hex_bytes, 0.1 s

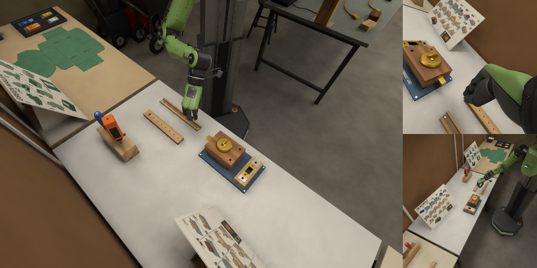R -25 673 523, -1 100 -3, -33 -3 -94, 0, tips 15 39 124, 23 49 125, 7 54 126, -10 41 63. Base. Camera 806, 0 84 54, 100 -1 0

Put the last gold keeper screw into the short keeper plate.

8DB7EA7D680B805746FFF800800800800800800800800800800800800800800800
